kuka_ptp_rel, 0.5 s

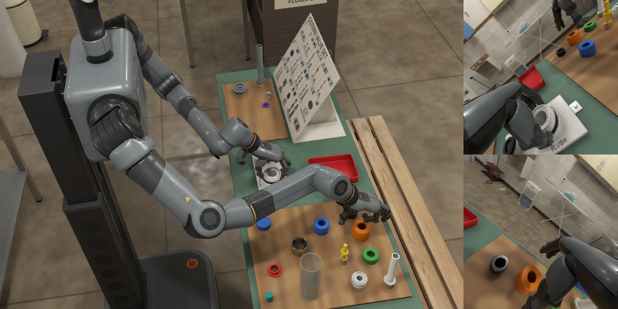R joints 32 34 -34 74 26 -53 33, 695 -268 78, 0 0 -100, 100 -1 0, 96, tips 17 -13 122, 29 106 124, 6 107 124, -13 40 67. L joints 19 21 -63 101 -8 -76 70, 479 -11 45, 0 1 -100, -100 3 0, 51, tips 17 -14 123, 27 -81 125, 6 -81 124, -13 -41 60. Torso joints 778. Base. Camera 283 -1166 1310, 4 71 -70, 99 -14 -8

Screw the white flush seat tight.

R: PTP_REL {A1 0.10, A2 -0.04, A3 0.00, A4 -0.25, A5 0.13, A6 0.14, A7 -0.12}
L: PTP_REL {A1 16.89, A2 18.10, A3 -8.73, A4 3.90, A5 42.81, A6 30.33, A7 -49.58}
L: GRIP(36.1)
L: SET_ring({ring_x 0.0, ring_y -1.0, ring_z -1.4})
